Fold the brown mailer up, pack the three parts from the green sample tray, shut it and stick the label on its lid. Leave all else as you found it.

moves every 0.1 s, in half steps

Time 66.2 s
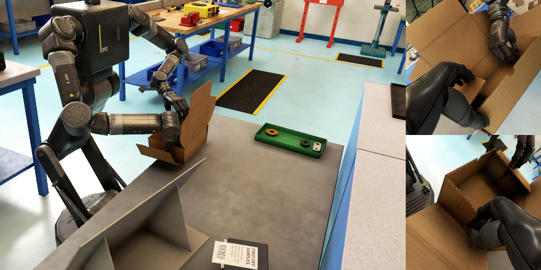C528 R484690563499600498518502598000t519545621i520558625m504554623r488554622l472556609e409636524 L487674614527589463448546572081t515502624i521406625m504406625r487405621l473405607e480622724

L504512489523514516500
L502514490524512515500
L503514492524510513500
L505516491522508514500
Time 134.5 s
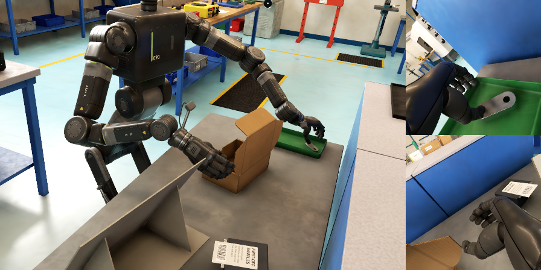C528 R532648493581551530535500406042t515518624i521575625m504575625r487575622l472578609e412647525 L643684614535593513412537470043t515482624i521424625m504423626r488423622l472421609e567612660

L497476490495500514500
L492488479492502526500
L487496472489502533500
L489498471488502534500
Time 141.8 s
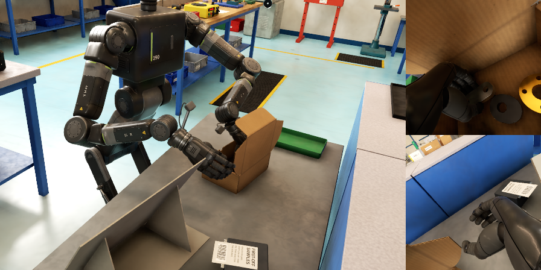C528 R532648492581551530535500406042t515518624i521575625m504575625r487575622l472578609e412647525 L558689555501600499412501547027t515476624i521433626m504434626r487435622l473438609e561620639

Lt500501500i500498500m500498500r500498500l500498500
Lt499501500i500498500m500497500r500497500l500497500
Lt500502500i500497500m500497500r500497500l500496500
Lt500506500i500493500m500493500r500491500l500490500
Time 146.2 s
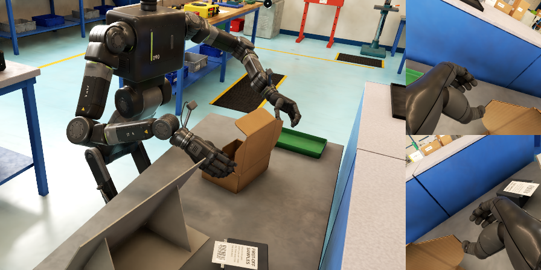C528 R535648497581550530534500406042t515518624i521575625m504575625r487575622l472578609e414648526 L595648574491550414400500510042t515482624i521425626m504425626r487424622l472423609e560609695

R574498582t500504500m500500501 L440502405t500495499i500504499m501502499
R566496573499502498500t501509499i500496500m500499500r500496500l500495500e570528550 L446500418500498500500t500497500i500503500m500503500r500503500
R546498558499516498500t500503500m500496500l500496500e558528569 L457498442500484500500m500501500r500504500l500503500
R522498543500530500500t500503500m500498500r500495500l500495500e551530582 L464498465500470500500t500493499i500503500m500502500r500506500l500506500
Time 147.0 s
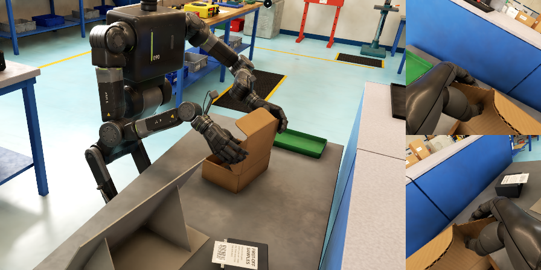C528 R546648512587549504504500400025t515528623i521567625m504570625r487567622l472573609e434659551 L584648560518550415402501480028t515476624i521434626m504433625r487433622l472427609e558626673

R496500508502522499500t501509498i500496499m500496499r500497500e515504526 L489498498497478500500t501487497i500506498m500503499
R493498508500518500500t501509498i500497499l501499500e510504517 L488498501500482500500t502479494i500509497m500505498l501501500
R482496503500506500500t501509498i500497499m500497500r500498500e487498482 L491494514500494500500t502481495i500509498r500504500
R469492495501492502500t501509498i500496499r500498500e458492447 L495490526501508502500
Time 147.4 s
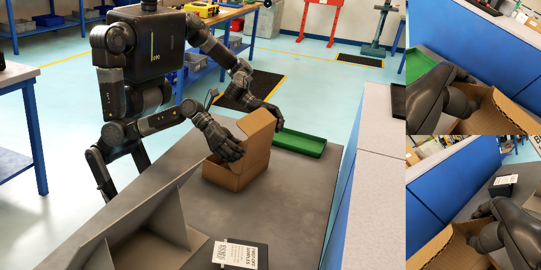C528 R545647513587549496496499400014t516536622i521563624m504566624r488564622l473573609e435660553 L582648561524550417404500472007t516462621i521443623m504437623r487436622l472426609e557629670

R462490489501482502500t501508498i500496500m500497500r500498500e443486433 L503488538501518502500t501490497i500503500m500502500r500504500
R464490485501480502500t501508498i500496500r500498500e446484441 L506488538500520500500i500502500m500502500r500503500
R474494489t501508497i500496499m500496499r500496499e464488465 L505490526500512500500t501492498i500502500m500503500r500504499
R488496494500494500500t501509497i500495499m500496499l500499500e484494485 Lt502491497i500503499r501505498
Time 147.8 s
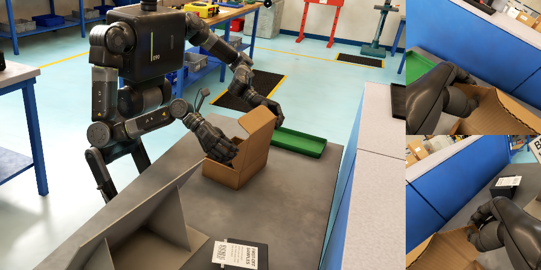C528 R539646511586550506506500400003t516542620i521558623m504563624r487562622l473572609e425657542 L582646567515550415402500482003t515460621i521445623m504440623r487438622l472426609e558624680

R497498500t500507498i500495499r500496499e498500497 Lt502491497m500503500
L503496500500500500500t502490497i500504499
Rt500506498i500495498m500496499l500499500 Lr500503499
Rt501507497i499494498m500495499r500498499 Lm500502500
Lt502489496i499504499
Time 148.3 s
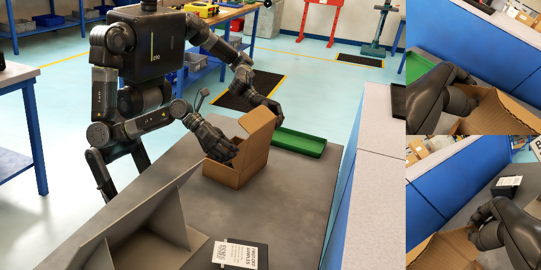C528 R539646511586550506507500400001t516543621i521557624m504562624r487559621l473571609e425657542 L583646567515550415401500483001t515460622i521446623m504441624r487439622l472426609e558623681

R491498519500506500500t502513494i499492497m500494498r500498499l500499500 L497498502500494500500t503481492i499508497m500505499r500505498l500501500
R481498551500518500500t502514494i500491497e506518558 L490498500500484500500t504479490i499509496m501505498
R480496577502528499500t502515493i500490496m500494498l500499500e515520574 L484498499500478500500t504478490i499510496m501506498l501502500
R494496582502530499500t502515493i500489496m500494498l500498500e530514565 L479496495500476500500i499511495r501506498
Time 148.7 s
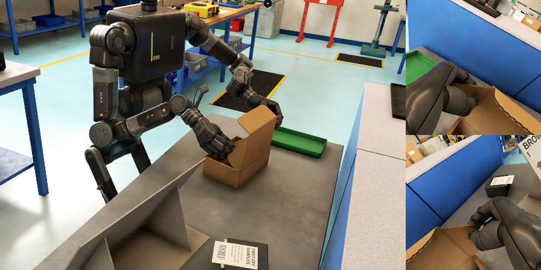C528 R536646518586550497497500400000t517545620i521557624m504560624r487558620l472570609e426659550 L582646567522550416403500474000t514457621i520445623m504442624r487438622l472427609e557626678

R512496573502528499500t501515493i499487495m500494498e546508545 L478498491500474500500i500512495m500507497
R528498561500522500500t501516492i499486494e555502527 L475500483500472503500i500514495m500508497
R533500548500514500500t501518491i499485494m500497499l500498500e551498512 L476502481500474503500l500502500
R531502535502508499500m500499500e541494502 L476500478500478500500l500501500
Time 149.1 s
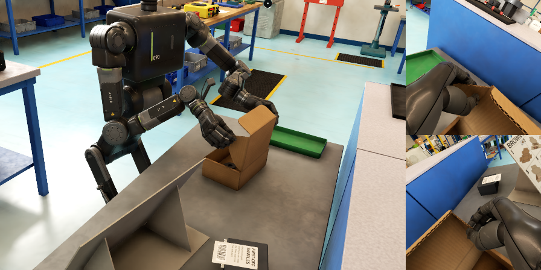C528 R540645529585550483480500402000t518543621i520559624m504557623r487557620l472568609e435660557 L580646566537550422410500457000t515456621i520445624m504442625r487439622l473428609e555632668

R508512531500504493500t500520490l500498500e506498491 L479498478500484500500
R477530539498502484500i500484494l500498500e457502482 L481498477498492501500t504481491i500517493m500509496l500501500
R455548546495500474500e418504491 L470502490493496498500e479524485
R450560547495498469500e409504505 L452508513484498492500e453546517
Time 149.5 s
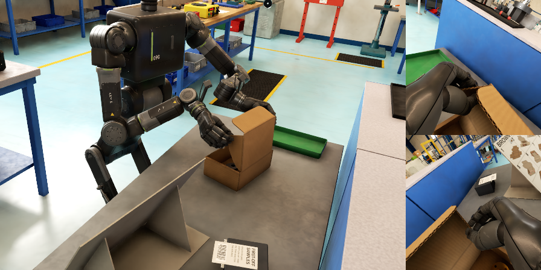C528 R536649534588540476474499403002t519543622i520562625m504558624r487557620l472566609e430660555 L578647565545549425414501449000t515456621i524445625m504442625r487440622l472430609e552636662

R464552539497496475500t498520490l501498500 L437520529476498488500i496516493l500502500e428564541
R483534525499494486500 L436530535471498484500e413568550
R500514513i500479492 L449526525475498486500e426550538
Rt498519490l500498500 L469518508t505480490i498517492r500504499l500502500e455528521
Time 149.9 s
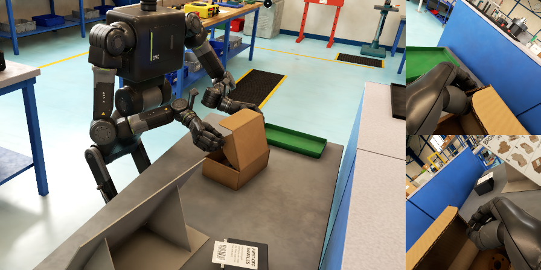C528 R531654539593528475474499403002t518544622i520562625m504559624r487557620l473564609e421661556 L568650572551531420416501446000t514456622i521444625m503442625r487441621l472431609e538647671

L485508494
Lr500502500l500502500
Rl500498500 Lt506480490l500502499
Rt498515493i501484495
Rt499505498i500495499m500499500l500500499
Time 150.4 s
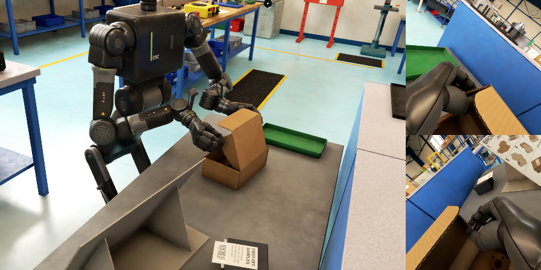C528 R531654539593528475474500403002t518543622i520562625m504559624r487557620l473561609e420661556 L567650573552528420416501446000t514456622i518444625m503442625r487441622l472435609e536648671

R507506502t500499500i500501500m500501500l500502500
R511502492r500501500
R516498481
R516494471
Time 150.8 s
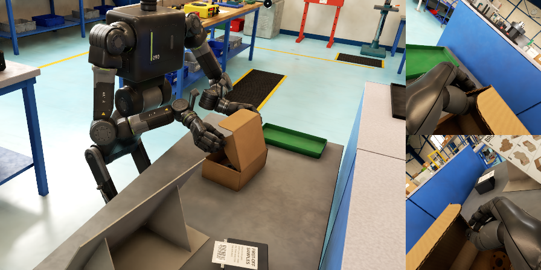C528 R533654537593529477476500403005t518542622i520564625m504560624r487558620l473563609e421660555 L567650572552528419416501446000t515457622i518445624m503443624r487441622l472435608e536648671

R514492472m500499500 Lt505479489
R510492480i500498500m500498500 Lr500501500
R507494492500500500500t500501500
hold
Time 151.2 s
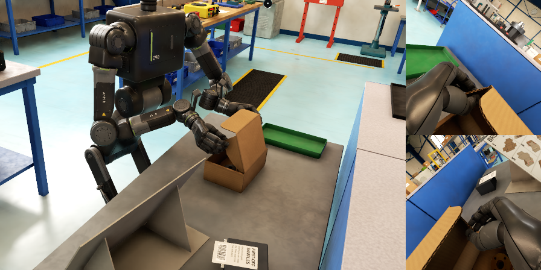C528 R534653534593529477476500403004t517542622i519563625m504559624r487558620l473563609e423660553 L567650572552528419416501446000t515457622i518445624m504443624r487441622l472435608e536648671

Rt498497501i501498499m500501500r500500502l500497500
Rt499508497i501492498m501498500r500499502l500495500
Rt501519491i501486495m501495498l500496500
Rt501516493i500489496m500496498
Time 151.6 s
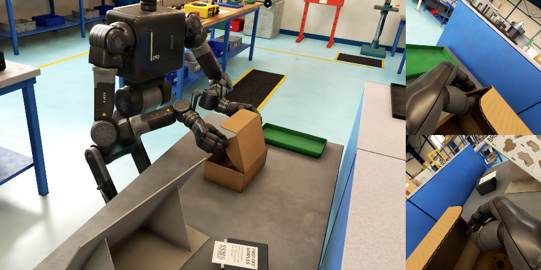C528 R534653534593529477475500403002t517543622i520561625m504559624r487558622l472559609e423660554 L567650572552528419416501446000t515457622i518445624m504443624r487441622l472435608e536648671

Rt501515493i500489496m500495498 Lt503483493i502514494m501506498r500501500
Rt501517492i500487495 Lt501494498i501505498m500502499
Rt502519491i500485495m500493498 Lt500501500i499500500m500499500r500499500
Rm500493497 Lt500501500i498499500l500498500
Rt502520491m500492497r500499500l500499500 Lt500502500i499498500m500498500r500498500l500497500
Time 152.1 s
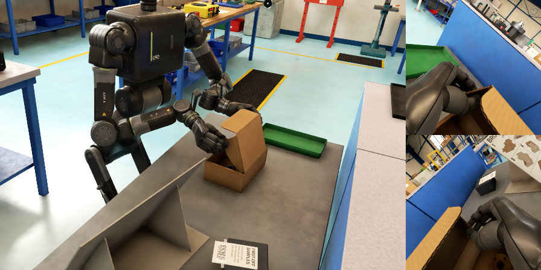C528 R534653534593529476475500403001t517544621i521561625m504559624r487557622l472559609e423660554 L567650572552529419416500446002t515459622i518443625m504441625r487440622l472434609e536648671

Ri500484494 Ll500499500
R501500502 L494506499r500499500l500501500
L487508502i500501499l500503500
L478510507i500502499m500501499r500500499l500504500e477512509
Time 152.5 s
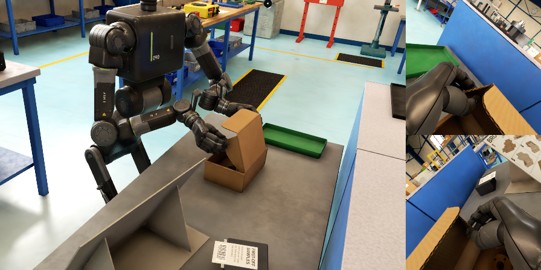C528 R534653534593529476475500403000t517545622i521562625m503559625r487557622l472558609e423660554 L566651572552529419416500446005t515460622i518441625m504439625r487438622l472434609e536648671

L472514509l500504500e468516511
L470514507i500503499m500502499e467518512
L480512503e478512507
Li500504499
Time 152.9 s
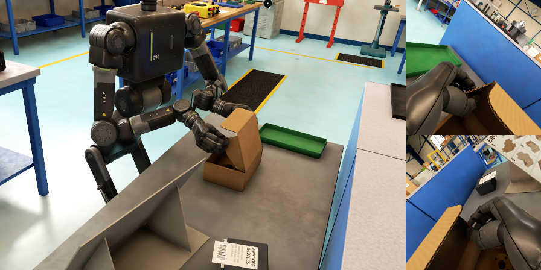C528 R534653534593529476475500403000t517545622i521562625m503559625r487556622l472558609e423660554 L562652574551529419416500446005t515460622i518440625m504439624r487438622l472438608e530651674

Rt501517491m501492496 Lm500503499
Lt500504502i503499500m500499500r500503500l500502501
Lt500502502i503498501m500498501r500505500l500504501
Li503498501
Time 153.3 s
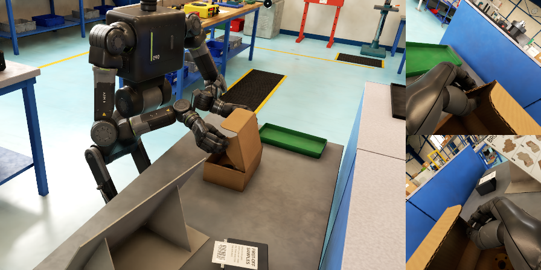C528 R534653534593529476475500403000t518545621i522561625m504559624r487556622l472558609e423660554 L562653574551529419416500446010t515463624i520438625m504438625r487439622l472440609e530651674

Lt500498501r501500500l501506500
Lt500496500l501506500
Lt500496500
Lt500499500i500502500r500501499l500498499
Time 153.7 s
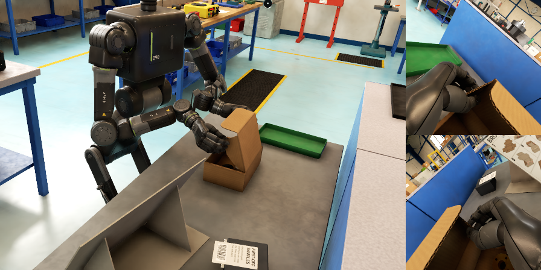C528 R534653534593529476475500403000t518545621i522561625m504559624r487556622l472558609e423660554 L561653574551529419415500447007t515459624i521438626m504437625r488439622l472445610e530651674

Lt501493497i500506498m501502499r500502499
Lt502484493i500511496m501505498r500503499
Lt504474487i499516494m501508497r500504499l500499500
Lt503477488i499516494m500508497l500501500
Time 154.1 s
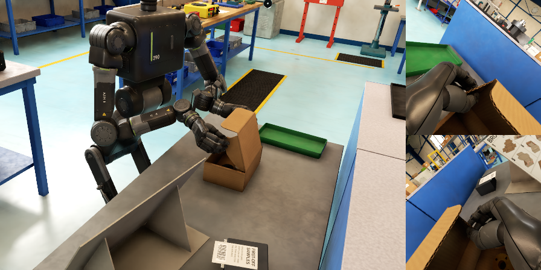C528 R534653534593529476475500403000t518545621i522561625m504559624r487556622l472558609e423660554 L562653574551529419415500447000t516454622i521440625m504439625r488439622l472442609e530651674

Lr500504498
Rt500516492i498483494m501491496 Li499516494r500505498
hold
Lr501504499
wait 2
R498502507500506500500 L505500494498508501500
R495500514500514500500 L513500490498516501500
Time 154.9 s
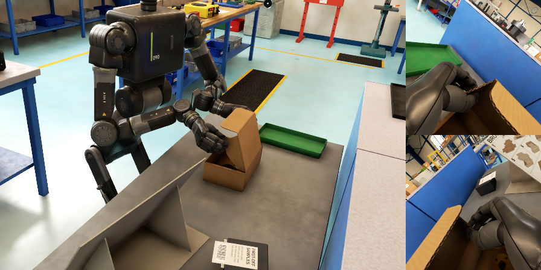C528 R534653534592529475474500403000t517545621i520561625m504558624r487556622l472558609e423660554 L562653574550529419415500447000t515454622i521440625m504439624r488440621l472442609e530651674

R493502518500520500500t499518491i500483493m501490495r500498500l500499500 L519500489500522500500
R493502518501520502500 L520500490500522500500e520480530
R493502518503520500500 L520500490500522503500e513484530
R493502518502518499500 L517500490500522503500e510486527
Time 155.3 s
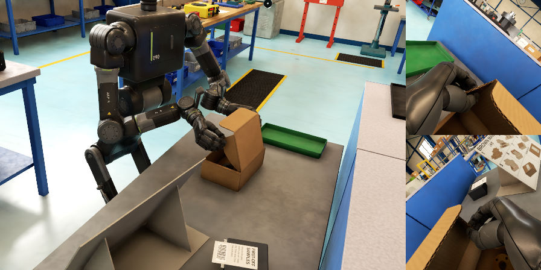C528 R532652536588529462461500408000t517545622i520561625m504558624r487555622l472557609e427661562 L565653572539529413409500460000t515454622i521441625m504439624r488440621l472443609e534647680

R494502512 L511500492e508490517
R498502507500504500500
L501500494500502500500
hold
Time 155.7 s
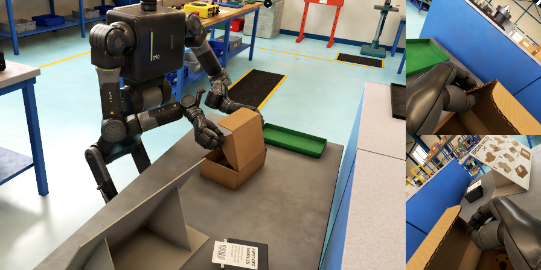C528 R531652537586529457456500410000t517545622i520560625m505558624r487555622l472557609e429662565 L567653572533529410406500465000t515454622i521441625m504439624r488440621l472443609e535646682

hold
R492496486504486505500 L505496496504504502500
R486490471506472511500e454494442 L513492498509508506500
R482488459505464514500e443488420 L518490497512510506500
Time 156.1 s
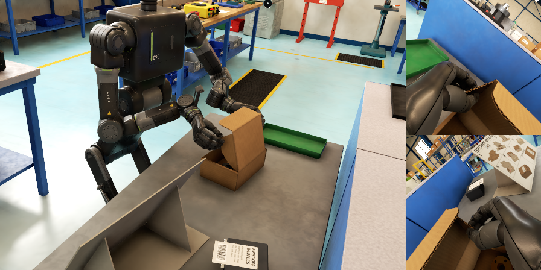C528 R530652535588532465463500407000t517545621i520560625m505558624r487555622l472557609e425661561 L567652572531532410405500468000t515454622i521441625m504440624r488440621l472442609e537644682

R486486458505462514500e450482415 L518490497514510505500
R491486457502464513500t500518492i500485494m500490496r500498499e454478415 L519490496514508505500
R495486456502464513500r501497498 L521490495514508505500i499513495m500505498l501502500
R499486456502464513500 L522490496512508503500
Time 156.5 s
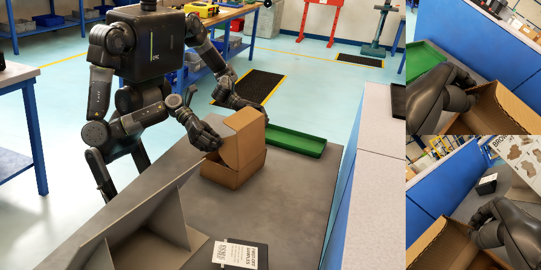C528 R528649528590541488487500401000t516544622i520557624m504557624r487555622l472557609e416657544 L570651571524542412403500474000t515454622i521442625m504440624r488440621l472442609e543640683

R501488457502466513500t500515494i500490497m500493497r501497499l500499500 L522490496512508503500t503482492i500510497m500504499r500503499
R500492470502478509500t500505498i500497499m500498499r500499500l500499500 Lt501494498i500503499m500501500r500501500l500501500
R499496486t500500499i500502500m500501499r499501500l500501500 L510496500t500501500i500499500m500499500r500499500l500499500
Rt500499499i500503500m500501499r499501500l500502500 L504498502500500500500t500501500r500498500l500498500
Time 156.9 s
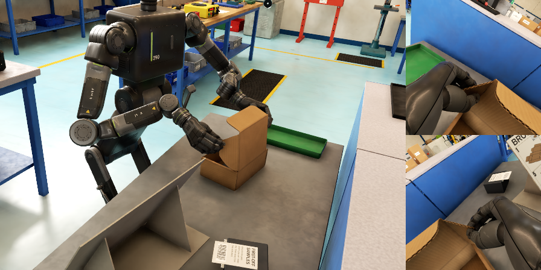C528 R529648523588547503503500400000t516543623i519557624m504558625r488555622l472557609e412651532 L573650570520547414403500478000t515456623i521441625m504440625r488440621l472441610e546637683

Rt500499499i500503500m500502499r500503500l500503500 L501498502t500501500i500498500m500498500r500498500l500498500
Rt500498500i500503500m500502500r500503500l500504500 Lt500501500i500497500m500497500r500497500l500498500
Rt500492501i500506500m500506500r500507500l500507500 Lt500507500i500494500m500494500r500494500l500495499
Rt499488502i501507501m500507501r500511500l499510500 Lt500516500i500492500m500492500r500493500l501494499
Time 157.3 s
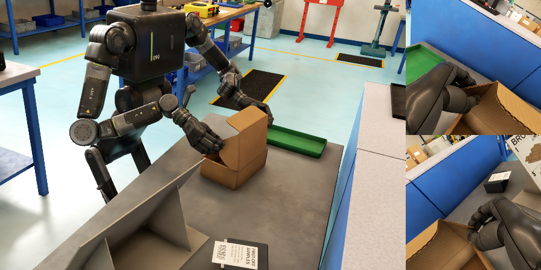C528 R529648523588547503503501400007t516540622i520562624m504562624r487559622l472561609e412651532 L573650570520547414402500478006t515459623i520438625m504437625r488436621l472437610e546637683

Rt499488502m500505501r500509500l500508500 Lt500515501i500495501m500495501r500496500l501494499
Rt499492501 Lt500510501m500499501l500495500
Rt500495501l501502500
Rm500501500
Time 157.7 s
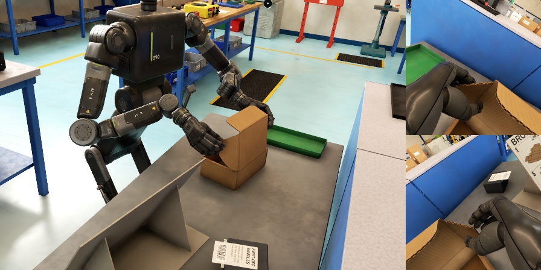C528 R529648523588547503503501400024t515528624i520567625m504567625r487568622l472569609e412651532 L573650570520547414402500478025t514473624i520433626m504432625r488432621l473430609e546637683

hold
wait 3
R502498499
hold
hold
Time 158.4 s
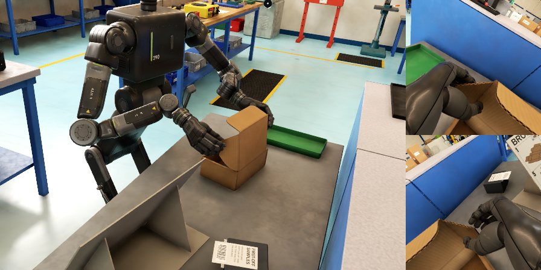C528 R529648523588547503503501400026t515526624i520567625m504568625r487568622l473570609e413651532 L573650570520547414402500478025t514473624i520433626m504433625r488432621l473430609e546637683

hold
R509498498500502503500 L504492509503500500500
R518496497 L509486518504502502500
R525496497499502506500 L512482526504502502500
R523496498499502506500 L511484524506502501500
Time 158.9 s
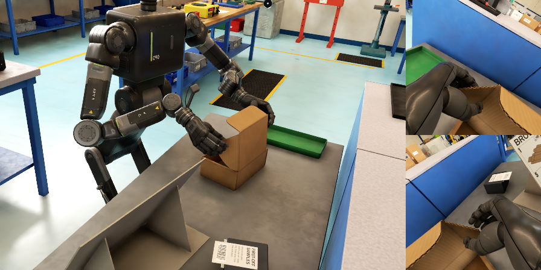C528 R531648522588548502502500400026t515526624i520567625m504568625r487568622l473570609e417652532 L574648573519549415402500479025t514473624i520433626m504433625r488432621l473430609e547634686

R516496498 L508488517
R506498498
hold
Rt500503500i501498500m500498500r500497500l500497500 Lt501497500i501505500m500503500r500502500l500503500
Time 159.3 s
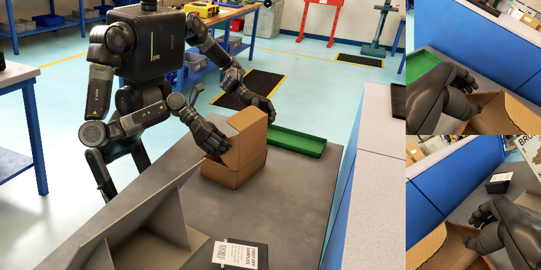C528 R534647522587550501501500400026t515526624i520567625m504568625r487568622l473570609e420653532 L575647575518550415402500479025t514473624i520433626m504433625r488432621l473430609e548632688

Rt500506500i501496500m500495500r500495500l500495500 Lt501495500i501507500m500505500r500505500l500505500
Ri500496500r500495500l500495500 Li500507499m500506500l500505500
Rt500505500i500496500m500495500r500495500l500495500 Lt500496500i500507499m500506500r500505500l500505500
Rt500505500i500496500m500495500r500495500l500495500 Lt500497500i500506500m500506500r500505500l500505500
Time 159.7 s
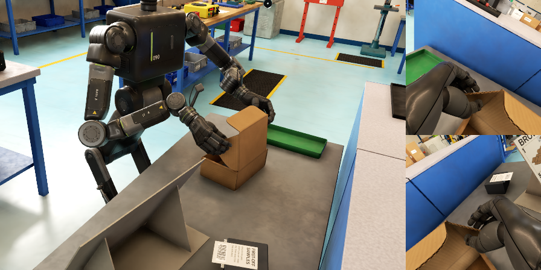C528 R534647522587550501501500400016t515532625i521563625m504563625r487563622l472564609e420652532 L575647575518550415402500479014t515469624i521441625m504439626r488437621l473435609e548632688

Ri500496500m500495500r500495500l500495500 Lt500496500m500506500r500505500l500505500
Rt500505500i500495500m500495500r500494500l500494500 Lt500496500i500505500m500506500r500505500l500505500
Rt500505500i500495500m500495500r500494500l500494500 Lt500496500i500506499m500506499r500505500l500505500
Rt500505500i500495500m500495500r500494500l500494500 Lt500496500m500505499r500505500l500505500
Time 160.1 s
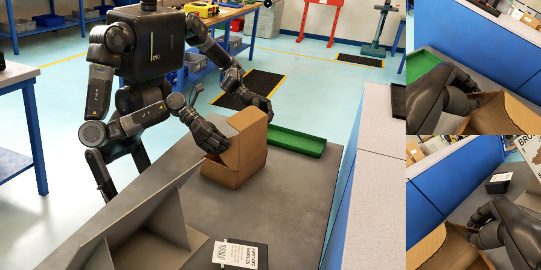C528 R534647522587550501501500400005t515537625i521558625m504557625r487556622l472557609e420652532 L575647575518550415402500479003t515465624i521447626m504446626r488443622l473441609e548632688

Rt500502500i500495500m500495500r500495500l500495500 Lt500499500i500501500m500501500r500506500l500506500
Rt500500499i500495500m500495500r501500499 Lt501488496i499505498m501503499r500501499l500507500
Rt500508497i500498499m500499499r501497499l500497500 Lt502476490i499510495m501505497r500503499l500506500
Rt501521492i499493496m500497497r501497499 Lt503470485i498514493m501508495r501505498
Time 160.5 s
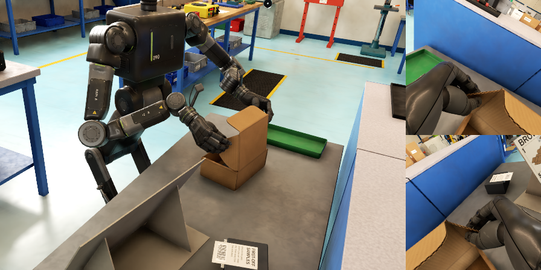C528 R534647522587550501501500400001t515537625i521552625m504552626r488553622l472552610e420652532 L575647575518550415402500479000t515463624i521450625m504447625r487445622l473449609e548632688

Rt503532486i499489494m500495496r500497499 Lt503472486r501505498
Rt504533485i499487494m501493496r501495498 Lt504472487i499514494m501509496r501506497l500502499
Rm501492496r501494497 Ll501502499
Rt503530485 Lr500505498
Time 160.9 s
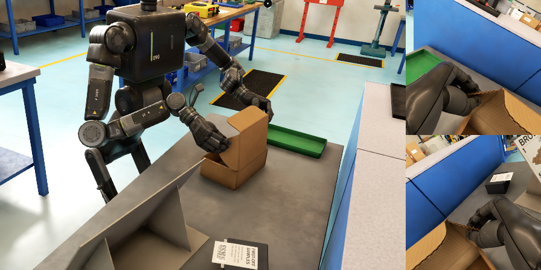C528 R534647522587550501501500400000t516540624i522552625m505554625r488554622l472551610e420652532 L575647575518550415402500479000t516463624i525452624m505448625r488446621l472452609e548633688

Li494512494r500504498
hold
hold
R500498503502512499500e517508512 L492498499500490500500
R501498512502522499500 L485500496500482500500
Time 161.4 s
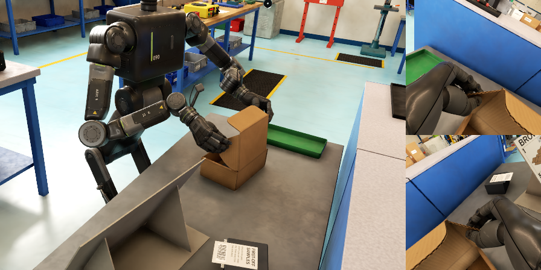C528 R534647522587550499499500400000t516540624i522552625m505553625r488554622l472551610e420653533 L575647575520550416403500477000t516463624i526452624m505449625r487446621l473452608e548633687

R504500522503524500500 L481500494498476501500
R510500530501522502500 L481500494498476501500t503470486i493513493e482532456
R514500532500518500500 L476500488500478500500e482532449
R518500531500516500500t503529486i498485493 L470500480500480500500e479534441
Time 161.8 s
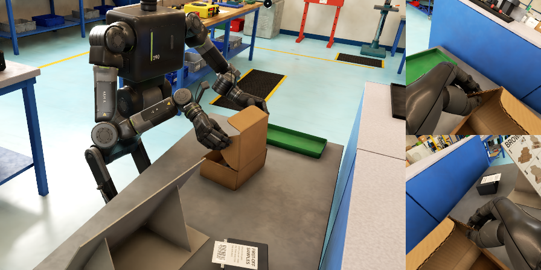C528 R535647526585550486484500401000t516541624i522554625m505553625r488551621l472551610e429657542 L572647575533550420407500462000t516462624i523450625m505449625r488447621l473452608e544640679

R519498528502510499500i497483492 L469502475500482500500t504472487i496516492e476536438
R518500524500506497500 L473502470500484500500i496518491r500501500e479530438
R505506524499502488500 L479502471500490500500
R489518526496502478500t501527487i503481492m500490496r500499500 L481504472498494501500t503473487i498518492m499507496
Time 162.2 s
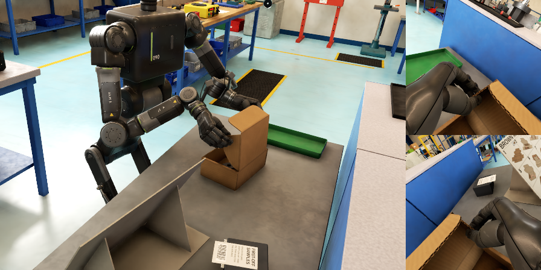C528 R537647529585548478475499403000t517542624i516556625m504555625r488550620l472551610e433658548 L569647572543550425413501450000t517461624i522447626m505449625r488449620l473452608e540645668

R474532532495500469500i504479491m501489495 L476510485489498496500
R469540535495498466500 L469516498480500490500
R478532531498496477500t500526487i502480491m501488494r500498499 L461526514474500485500
Ri503479491 L459532518472502486500
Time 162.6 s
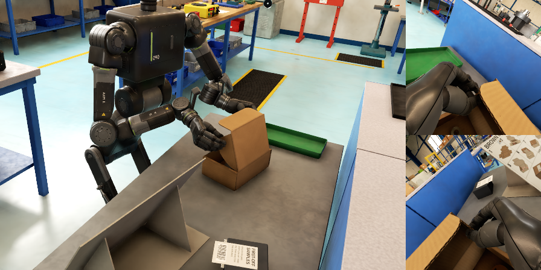C528 R531652533592529473472499404000t517542624i516556625m505556626r488551621l472551610e422660552 L565650572550538422415501447000t517461624i522446626m503449625r488449620l473452608e535649670

L468526511480504490500
Lt502474488i497521490r500501500
Rt500526487i501482492r501496498
hold
